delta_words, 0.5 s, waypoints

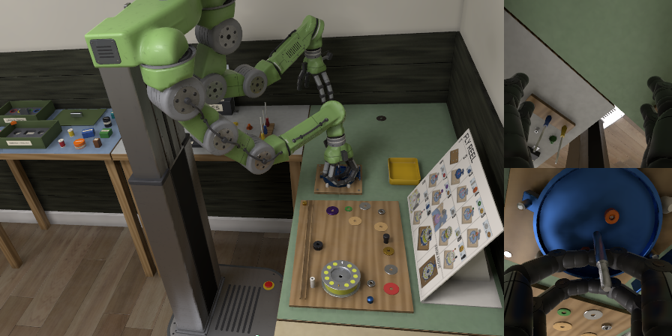R 191 1022 1296, 8 98 -17, 93 -2 37, 0, tips 18 -5 126, 18 6 127, -18 5 130, -18 -5 130. L 144 862 1669, 0 100 0, 54 0 -84, 126, tips 18 74 147, 18 -74 147, -18 -74 147, -18 74 147. Base. Camera 1041, -7 58 81, 99 12 0

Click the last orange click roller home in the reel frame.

R left 1 up 5 near 1 tipnear 2 tipleft 1t500507499i500486495m500487491r500514491 L right 3 down 1 cw 1 B500500500
